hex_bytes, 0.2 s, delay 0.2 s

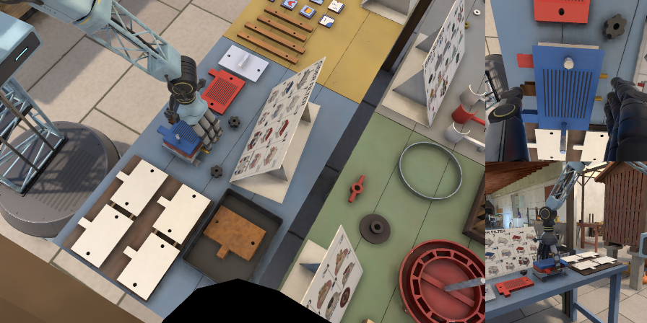R -141 1137 642, -1 100 0, 86 1 -51, 152, tips 0 -93 176, 30 90 178, 0 90 178, -30 91 178. Base. Camera 1222, 3 91 41, 100 -3 0

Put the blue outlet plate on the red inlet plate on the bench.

80080080080080080021080085A8038007A88048007A88048007A7804800800800
